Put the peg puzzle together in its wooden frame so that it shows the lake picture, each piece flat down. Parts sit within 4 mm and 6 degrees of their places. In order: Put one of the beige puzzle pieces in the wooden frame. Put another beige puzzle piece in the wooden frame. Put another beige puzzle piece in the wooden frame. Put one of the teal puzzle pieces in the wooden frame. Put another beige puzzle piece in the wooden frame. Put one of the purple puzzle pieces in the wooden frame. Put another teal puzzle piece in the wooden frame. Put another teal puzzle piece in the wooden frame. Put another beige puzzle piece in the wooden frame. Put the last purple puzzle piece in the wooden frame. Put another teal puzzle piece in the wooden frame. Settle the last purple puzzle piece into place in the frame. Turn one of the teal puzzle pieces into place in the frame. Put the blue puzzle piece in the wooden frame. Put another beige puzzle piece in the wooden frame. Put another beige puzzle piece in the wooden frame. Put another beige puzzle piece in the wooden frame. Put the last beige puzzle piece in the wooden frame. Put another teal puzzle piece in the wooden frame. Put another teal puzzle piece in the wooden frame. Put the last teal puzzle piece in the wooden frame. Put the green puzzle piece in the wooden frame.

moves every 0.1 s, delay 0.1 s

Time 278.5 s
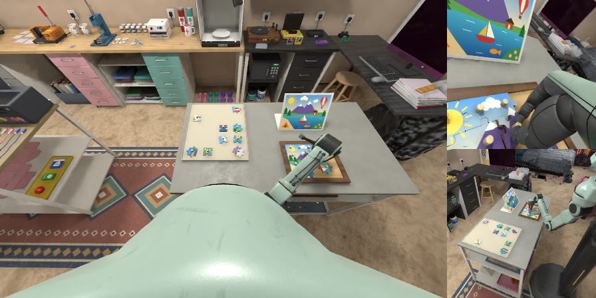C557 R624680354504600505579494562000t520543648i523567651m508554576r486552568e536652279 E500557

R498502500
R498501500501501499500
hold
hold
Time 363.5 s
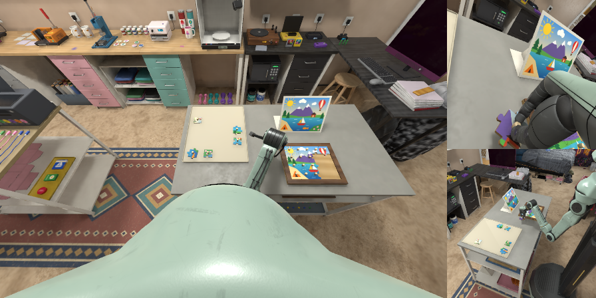C557 R571676360500600501559500581000t519544648i522569650m508554576r486551567e513661272 E500557

R546501496501485499500
R546501497500485499500
R547501497500485500500
R547501497501486500500
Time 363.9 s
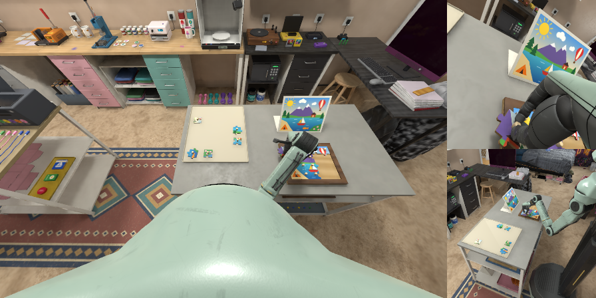C557 R592677360499600501538500592000t519544648i522569650m508554576r486551567e527656276 E500557

R546501497501487499500
R546501496500487499500t503512497
R546502496500487500500
R544502497501487500500
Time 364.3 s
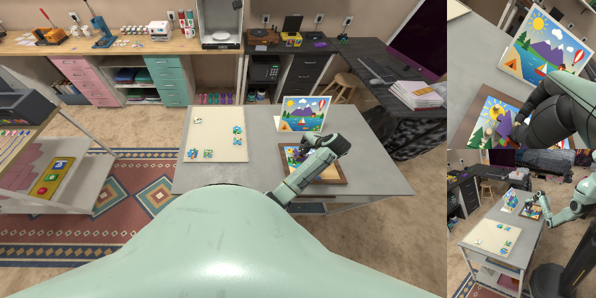C557 R613677359499600501518499598000t520544649i522569650m508554576r486551567e543647280 E500557

R541502497501487499500
R536502497500487499500
R531503497500487499500
R526503497500488499500
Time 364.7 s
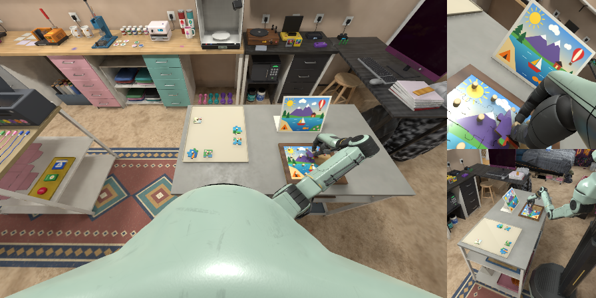C557 R629678358498600501498499600000t520544649i522569650m508554576r486551567e559635283 E500557

R520502497501489500500
R513502498501490500500
R506503499500491499500
R501503500500493499500
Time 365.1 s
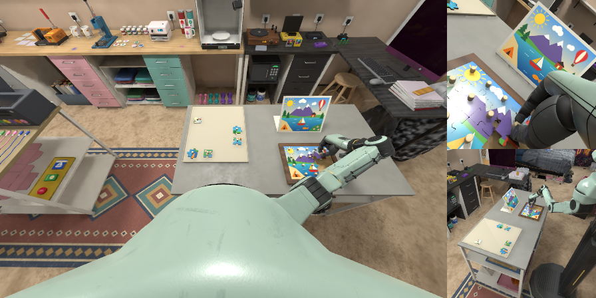C557 R636680358498600501482499598000t520544649i522569650m508554576r486551567e568624285 E500557

R498505500
R497508499500499500500
R497508498
R498506499
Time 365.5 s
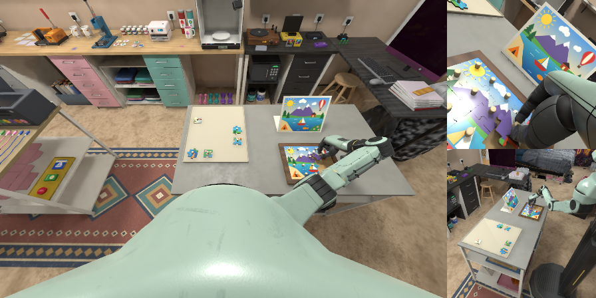C557 R636683358498600501478498598000t520544649i522569650m508554576r486551567e569622285 E500557

R498505499
R497503500
hold
R497501499
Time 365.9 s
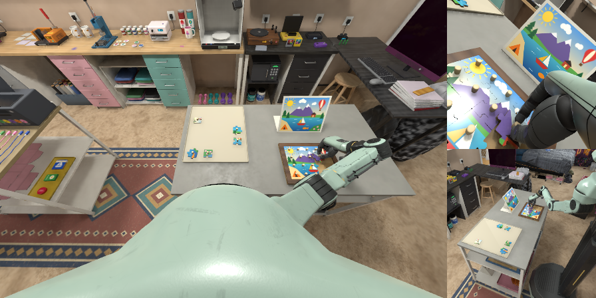C557 R636684358498600501478498598000t520544649i522569650m508554576r486551567e569622285 E500557

hold
hold
hold
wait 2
R497500499501501499500
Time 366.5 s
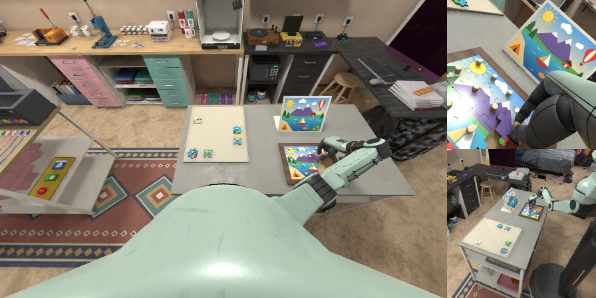C557 R636684358498600501478499598000t520544649i522569650m508554576r486551567e569622285 E500557

R498500499501502499500t504512496
R498500499501503500500
R498500499502504500500
R497501498502504499500
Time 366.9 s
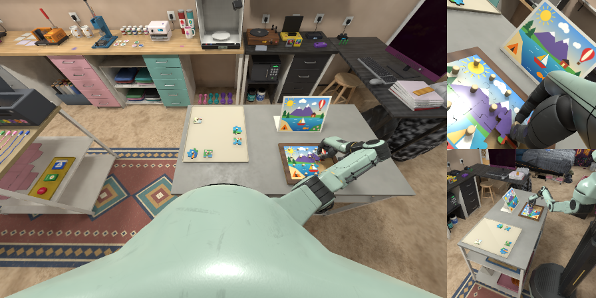C557 R637684358499600503483497598000t521544649i522569650m508554576r486551567e567625284 E500557

R498501499502504499500
R498501499501503500500t501507498i501491497
R498500499501502500500t500504499i500494498
Rm500499501r500500501
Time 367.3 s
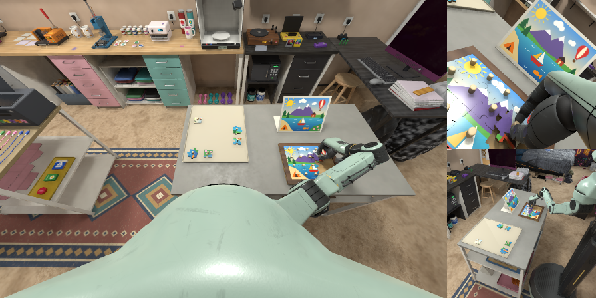C557 R637685357500600505487495599000t522543649i522569650m508554576r486551567e566628282 E500557

Ri501495498m500499502r500500502
Rt500506498
R498501500500501500500
hold
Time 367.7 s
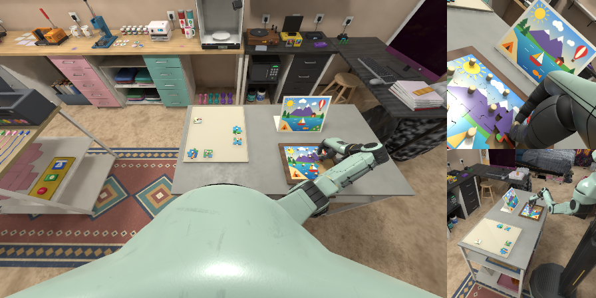C557 R637685357500600506488494599000t521543649i522569650m508553578r486551569e565629282 E500557

R497500499
hold
hold
hold
hold
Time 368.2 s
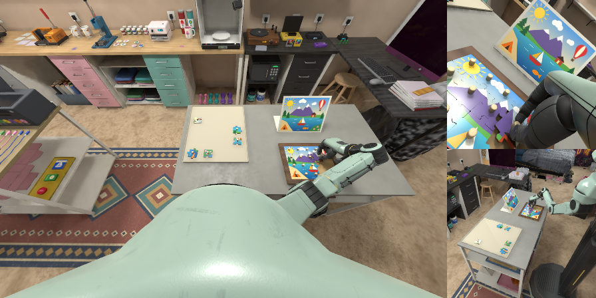C557 R637685357500600506489494599000t521543649i522569650m508553578r486551569e565629282 E500557

R498500500500499500500t499505499m500500501r500499501
R498500500500498500500
R498500500500497499500
R497500499500496499500
R497499500499494500500
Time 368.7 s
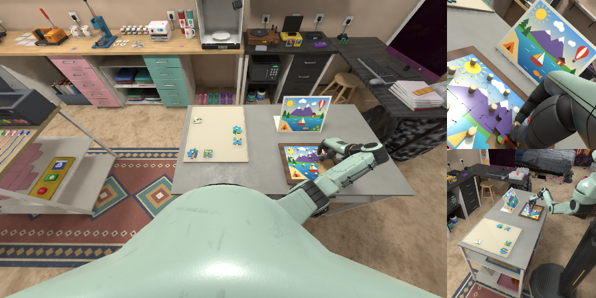C557 R637685357500600506485494599000t520543649i522569650m508553579r486550570e566628283 E500557

R498499500499493500500
R498499500499492500500t501506498i501493498
R497500499499493499500i501494498r500500499
R497499499500494499500
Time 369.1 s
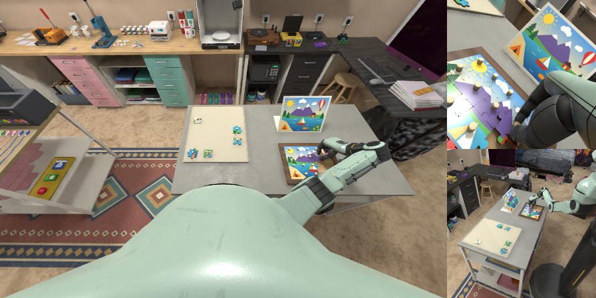C557 R637685358499600504474496597000t520543649i522569650m508553579r486550570e569622285 E500557

R496499499500496500500t500505499
R497499499500498500500i500494499
R497500499499498500500r500500501
R497499499
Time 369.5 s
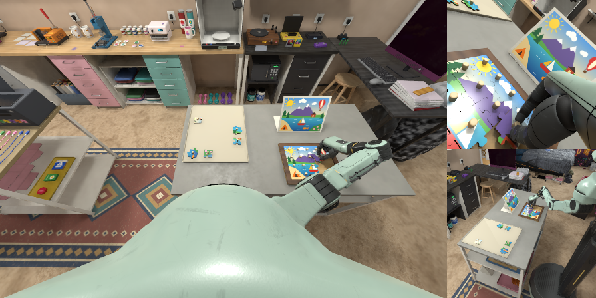C557 R636685358500600504469496595000t520543649i522569650m508553579r486550569e571620286 E500557

hold
hold
hold
hold
